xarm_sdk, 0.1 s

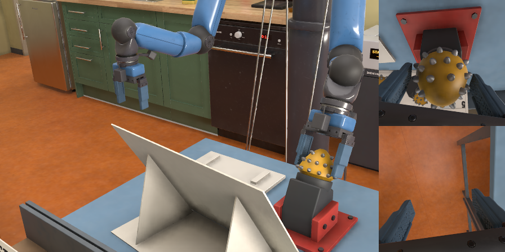R 542 -261 929, 0 0 -100, 0 100 0, 94. L 578 388 916, 50 0 -87, 23 97 13, 94. Camera 1465 814 1449, -68 -62 -40, -65 76 -6
right.set_servo_cartesian([542.4, -261.1, 929.5, 180.0, 0.0, 180.0])
right.set_gripper_position(850)
left.set_servo_cartesian([577.8, 387.6, 916.1, 171.6, 29.0, 162.8])
left.set_gripper_position(850)

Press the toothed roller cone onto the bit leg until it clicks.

right.set_servo_cartesian([543.0, -261.0, 929.2, 180.0, 0.0, 179.9])
left.set_servo_cartesian([574.9, 387.7, 920.4, 171.7, 28.9, 162.8])
